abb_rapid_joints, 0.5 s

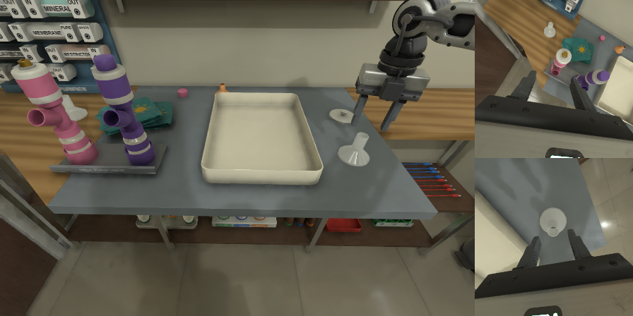R joints 117 67 -117 86 -80 89 -129, 453 -425 107, -1 -1 -100, -56 -83 1, 52. L joints 133 52 -99 92 94 -88 40, 516 280 356, 57 2 -82, 2 -100 -1, 65. Torso joints 374. Base. Head -15 43. Camera 120 -21 392, 71 -19 -68, -26 -97 0
T_ROB_R: MoveAbsJ [116.8,66.9,-117.1,86.4,-79.9,89.0,-128.8], vmax, fine, tool0;
T_ROB_R: g_MoveTo 52.3;
T_ROB_L: MoveAbsJ [132.9,51.8,-98.7,91.6,94.2,-88.1,40.1], vmax, fine, tool0;
T_ROB_L: g_MoveTo 65.2;
Set_torso [373.9];
Set_base [0.0,0.0,0.0];
Set_head [-14.9,43.1];

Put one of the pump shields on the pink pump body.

T_ROB_R: MoveAbsJ [112.4,67.4,-119.1,87.4,-81.2,82.0,-128.0], vmax, fine, tool0;
T_ROB_L: g_MoveTo 100.0;
Set_base [-0.3,0.0,0.0];
